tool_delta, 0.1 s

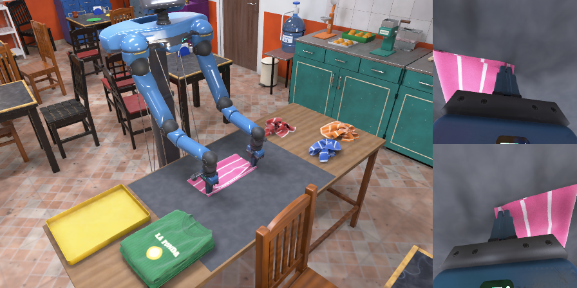R -79 1158 1288, -7 99 9, -63 -11 77, 2. L 176 1159 1504, -7 99 9, 64 12 -76, 2. Base. Camera 1981, -2 56 83, 100 3 0

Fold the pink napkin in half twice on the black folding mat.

R499500500501500500514 L500502501499500500515 B500500500
